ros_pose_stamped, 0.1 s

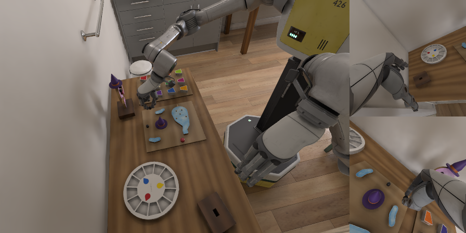R 721 -269 70, 0 0 -100, 97 -23 0, 1, tips 17 39 134, 17 64 136, 7 48 72, -11 45 63. L 631 238 277, 0 0 -100, -100 0 0, 104, tips 9 10 133, 25 -112 135, 6 -113 135, -11 -113 131. Camera 886 307 689, -29 -57 -77, -85 52 -7
right_pose: {position: {x: 0.7213, y: -0.2693, z: 0.0701}, orientation: {x: 0.786, y: 0.619, z: 0.001, w: 0.000}}
right_gripper: {position: 0.0008}
right_thumb: {thumb_x: 0.0166, thumb_y: 0.0388, thumb_z: 0.1339}
right_index: {index_x: 0.0169, index_y: 0.0641, index_z: 0.1357}
right_middle: {middle_x: 0.0074, middle_y: 0.0476, middle_z: 0.0718}
right_ring: {ring_x: -0.0107, ring_y: 0.0450, ring_z: 0.0635}
left_pose: {position: {x: 0.6306, y: 0.2382, z: 0.2766}, orientation: {x: 0.707, y: -0.707, z: -0.001, w: 0.001}}
left_gripper: {position: 0.1037}
left_thumb: {thumb_x: 0.0088, thumb_y: 0.0099, thumb_z: 0.1331}
left_index: {index_x: 0.0249, index_y: -0.1125, index_z: 0.1348}
left_middle: {middle_x: 0.0065, middle_y: -0.1125, middle_z: 0.1353}
left_ring: {ring_x: -0.0114, ring_y: -0.1133, ring_z: 0.1313}

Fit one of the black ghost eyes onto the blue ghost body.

right_pose: {position: {x: 0.6942, y: -0.2556, z: 0.0777}, orientation: {x: 0.752, y: 0.660, z: 0.001, w: -0.002}}
right_gripper: {position: 0.0000}
right_thumb: {thumb_x: 0.0166, thumb_y: 0.0463, thumb_z: 0.1320}
right_index: {index_x: 0.0184, index_y: 0.0565, index_z: 0.1326}
right_middle: {middle_x: 0.0072, middle_y: 0.0475, middle_z: 0.0712}
right_ring: {ring_x: -0.0108, ring_y: 0.0455, ring_z: 0.0620}
left_pose: {position: {x: 0.6308, y: 0.2380, z: 0.2765}, orientation: {x: 0.707, y: -0.707, z: -0.001, w: 0.000}}
